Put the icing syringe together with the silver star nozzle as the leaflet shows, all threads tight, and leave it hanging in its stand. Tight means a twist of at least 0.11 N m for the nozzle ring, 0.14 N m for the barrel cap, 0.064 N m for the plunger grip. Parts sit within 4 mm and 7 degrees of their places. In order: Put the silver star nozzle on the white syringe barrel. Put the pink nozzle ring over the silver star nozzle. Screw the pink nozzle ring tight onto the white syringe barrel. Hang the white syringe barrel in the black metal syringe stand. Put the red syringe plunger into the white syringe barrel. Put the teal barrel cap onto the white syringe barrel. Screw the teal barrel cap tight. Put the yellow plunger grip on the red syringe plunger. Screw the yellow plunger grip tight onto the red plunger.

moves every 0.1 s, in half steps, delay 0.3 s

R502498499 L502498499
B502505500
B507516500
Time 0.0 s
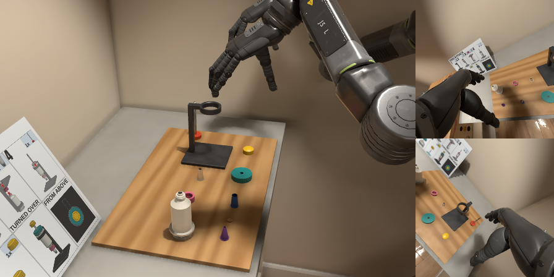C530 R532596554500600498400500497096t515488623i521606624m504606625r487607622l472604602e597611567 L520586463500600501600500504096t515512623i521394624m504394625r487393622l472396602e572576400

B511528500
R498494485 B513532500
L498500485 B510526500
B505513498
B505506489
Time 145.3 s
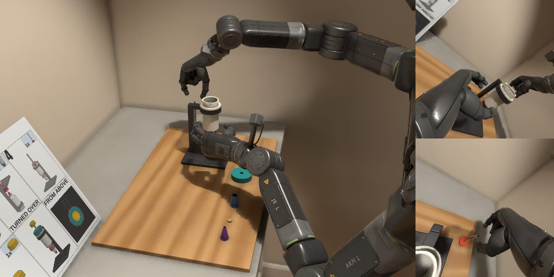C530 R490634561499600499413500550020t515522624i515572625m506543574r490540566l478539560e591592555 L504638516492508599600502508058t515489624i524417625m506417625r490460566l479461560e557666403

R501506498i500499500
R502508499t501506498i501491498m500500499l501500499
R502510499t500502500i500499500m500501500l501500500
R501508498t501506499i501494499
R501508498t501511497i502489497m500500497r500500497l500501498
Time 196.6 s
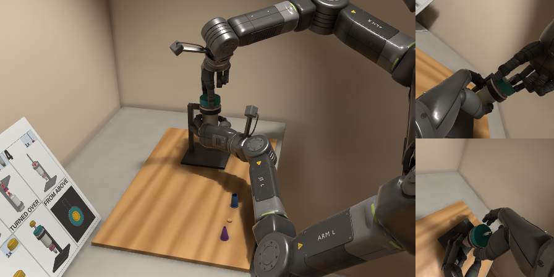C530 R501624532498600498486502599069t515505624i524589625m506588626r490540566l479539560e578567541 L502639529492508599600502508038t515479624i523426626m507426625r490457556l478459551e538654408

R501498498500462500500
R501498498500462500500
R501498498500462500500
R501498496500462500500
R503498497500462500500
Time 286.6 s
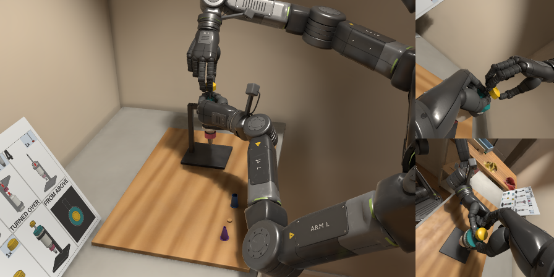C530 R501614530502600500474501403035t516522625i523572626m506572625r490540566l479539559e577579545 L502621529491500600600502509000t515463624i516446626m506455563r490457556l478459551e532648410

Rt500505500i500494500m500495500
Rt500502499i500498499m500499499
Rt501507498i500496499m500497499r500500499
Rt501513497i499494498m500495498r500500497l501500498
Rt501516496i499492498m500493498
Rt501515496r500500497l501501497
Rt501515496i499491498m500493498r500500497
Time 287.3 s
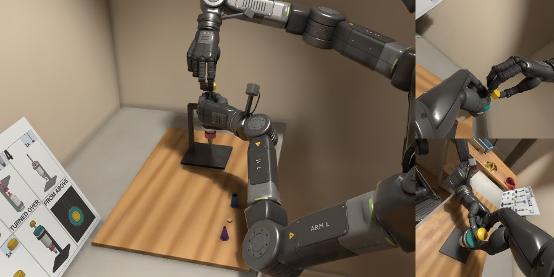C530 R501614530502600500474501403026t515526624i524567626m506567625r490540565l479539559e577579545 L502621529491500600600502509000t515463624i516447626m506455563r490457556l478459551e532648410

Rl501500498
Rm500493497r500500497l500500498
hold
R501498496500504500500r500501497l500500498
R501498496500512500500
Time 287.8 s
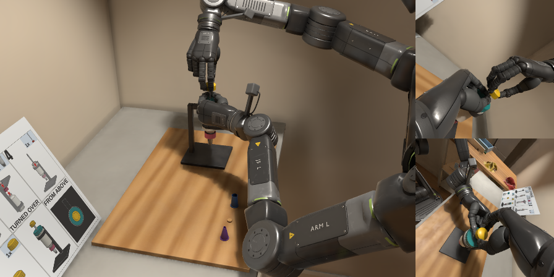C530 R501614531502600500474501403024t515527624i524567626m506566625r490540561l479539555e577579545 L502621529491500600600502509000t515463624i516447626m506455563r490457556l478459551e532648410

R501498496500520500500t502515496r500501498l500501498
R502498499500530500500e531494522
R502498499500536500500
R501498496500538500500r500501499l500501499
R501498496500538500500
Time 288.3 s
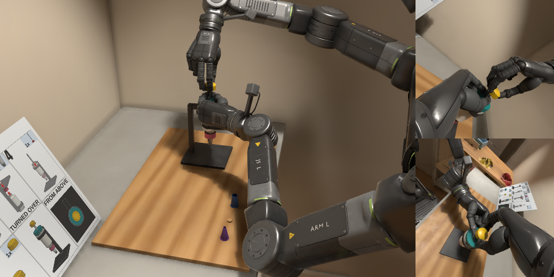C530 R501614530502600500461501408024t514527624i524566626m506566625r490541557l478540552e581579548 L502621529491500600600502509000t515463624i516446626m506455563r490457556l478459551e532648410

R501496498499538502500
R501496498499538502500t503515496r499501499
R501498498500538500500
R501498496502538501500e530482511
R501496496502538501500
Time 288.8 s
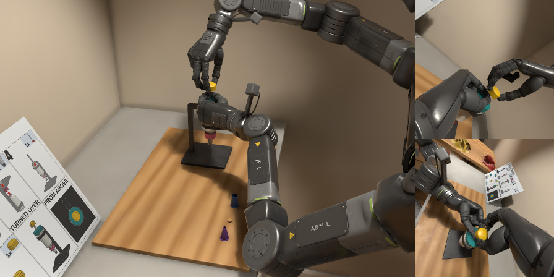C530 R501614531502600499432500427024t515527624i524566626m506566625r490542556l478541551e590578554 L502621529491500600600502509000t515463624i516446626m506455563r490457556l478459551e532648410

R503496497500538500500
R502498499499538502500
R501498498499538502500
R501498498500540500500 Lt504475489
R501498496500538500500
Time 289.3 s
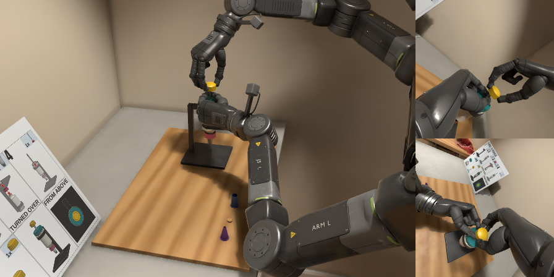C530 R501614531502600498411501454024t515527624i524566626m506566625r489543556l478541551e597574556 L502621529491499600600502509000t515463624i516446626m506455563r490457556l478459551e533648410

R501496496500538500500
R501496498500538500500e506472494
R501498498500538500500
R501498498502538501500
R501496496502540501500
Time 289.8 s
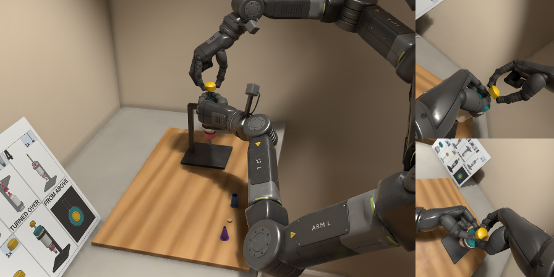C530 R501614531501600498401501487024t515527624i524566626m506566625r489543556l478541551e600569556 L502621529491500600600502509000t516463624i516446626m506455563r490457556l478459551e532648410

R501496496500540500500
R501498498500538500500
R501496498500534500500
R501496498500526500500
R501496498500518500500
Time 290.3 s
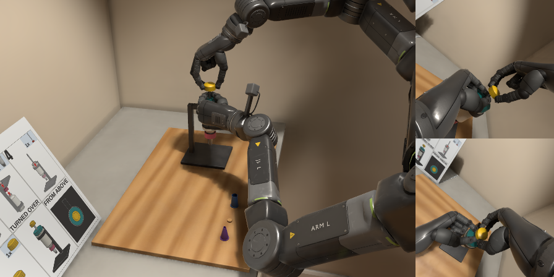C530 R501614531500600498402501521024t515527624i524566626m506566625r489543556l478541551e600564554 L502621529491500600600502509000t516463624i516446626m506455563r490457556l478459551e532648410

hold
hold
hold
R501498496502508501500
R501498496502516501500
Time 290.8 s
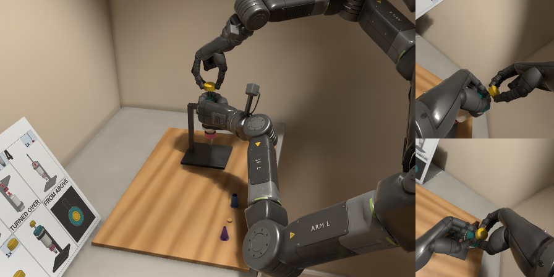C530 R501614531500600497406501535024t515527624i524566626m506566625r489543556l478541551e599562553 L502621529491500600600502509000t516463624i516446626m506455563r490457556l478459551e532648410

R501498496500526500500e488482486
R501498496501534498500
R501498496501540498500t503515496i498491497m500495498
R501498496500540500500
R501496496500540500500
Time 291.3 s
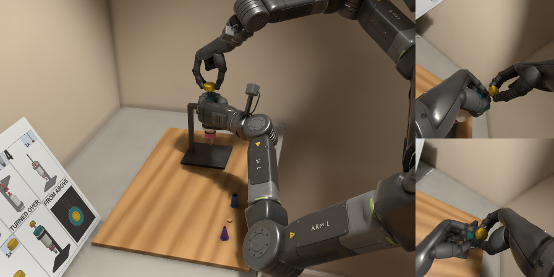C530 R501614531500600498414501550024t515527624i524566626m506566625r489543556l478541551e597559550 L502621529491500600600502509000t515463624i516446626m506455563r490457556l478459551e532648410

R501496496500540500500
R501496496502540501500
R503498497502538501500e475484473
R502498499500538500500
R502498499501538498500 Lt502474489
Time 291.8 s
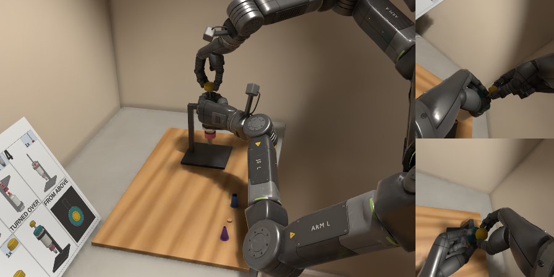C530 R501614531499600498437501578024t516527624i524566625m506566625r489543556l478541551e590556545 L502621529491500600600502509000t516463624i516446626m506455563r490457556l478459551e532648410

R501498498501540498500
R501498496500540500500
R501498496502540501500
R503498497502540501500
R501498498501540498500e469500470
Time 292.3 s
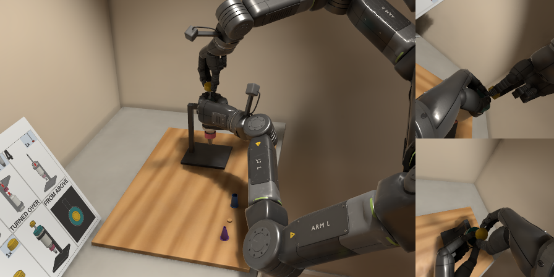C530 R502614531498600498468501595024t516527624i524566625m506566625r489543556l478541551e584554538 L502621529491500600600502509000t515463624i516447626m506455563r490457556l478459551e532648410

R501498498501538498500
R501496498500538500500
R503498497500540500500
R503498497500540500500
R503498497502538501500
